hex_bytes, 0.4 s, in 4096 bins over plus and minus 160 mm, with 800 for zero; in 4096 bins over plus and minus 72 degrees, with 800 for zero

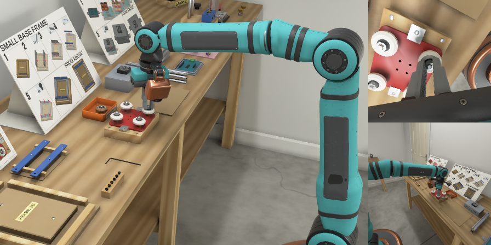R -50 868 1732, 0 100 0, 94 0 34, 12. Camera 944, 3 47 88, 100 -7 0

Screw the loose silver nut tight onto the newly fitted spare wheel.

8058088047FC800D4AFFE
